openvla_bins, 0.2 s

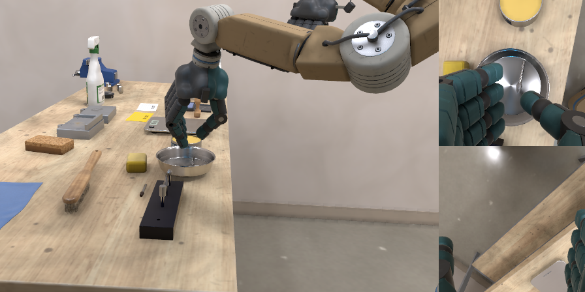R 271 -265 1175, -5 95 32, -71 19 -68, 156, tips 0 -96 181, 43 93 184, 14 93 184, -14 93 184, -43 93 184. L -66 -42 954, -20 77 60, 97 7 23, 21, tips 0 25 180, 43 -22 184, 14 -22 184, -14 -22 184, -43 -22 184. Camera 388, 6 -94 -32

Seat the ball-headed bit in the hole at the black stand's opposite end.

128 128 128 128 128 128 255 128 128 128 128 128 128 128 128 128 128 128 128 128 128 128 121 130 100 107 144 138 36 128 128 128 128 128 128 128 128 128 128 128 128 128 128 128
